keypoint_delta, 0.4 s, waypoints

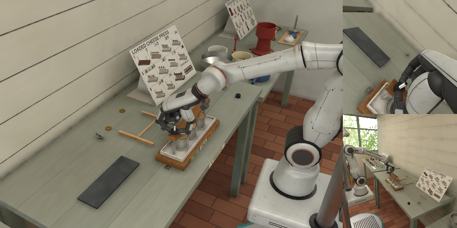R 11 797 1044, -3 100 1, -96 -3 28, 9, tips 25 45 154, 25 85 156, 9 64 89, -14 61 80, -31 59 72. Camera 1772, 0 56 83, 100 0 0

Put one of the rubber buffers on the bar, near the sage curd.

R500501500505500498496500501t500499500i500501500m500500500r500500500l501500500
